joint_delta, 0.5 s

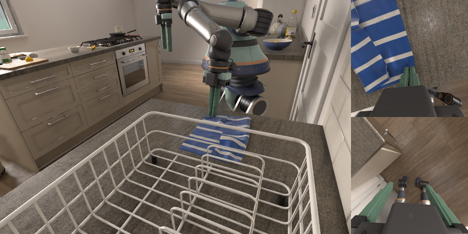R joints 121 -4 -102 73 -56 87 -108, 404 73 1093, 0 0 -100, 0 -100 0, 80. L joints 105 -18 110 116 93 66 113, 361 450 925, 14 10 -98, 51 -86 -1, 2. Torso joints 348. Camera 650 995 1236, -24 -85 -47, -95 30 -5

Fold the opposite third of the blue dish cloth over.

R500499500499500501500500 L534548448492443538451498
